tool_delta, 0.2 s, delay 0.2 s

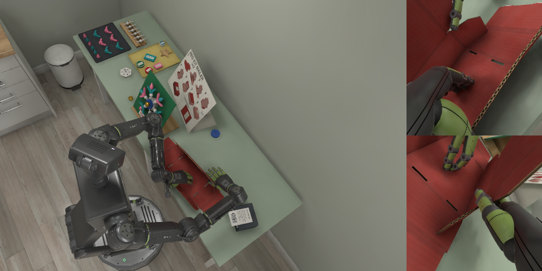R 253 1550 513, 13 97 21, -69 -6 72, 30, tips 53 104 74, 27 145 95, 4 154 102, -18 145 97, -40 123 85. L 32 1578 519, 5 100 1, -96 5 -28, 96, tips 16 8 122, 21 -105 125, 4 -106 125, -12 -107 122, -28 -103 103. Base. Camera 2444, 9 88 47, 100 -10 0

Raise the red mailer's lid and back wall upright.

R511502499500500497499t498501499i511500499m500500500r500500500l500500500 L499503512494499499499t502501500i500498500m500500502r500501500l500499499 B500500500
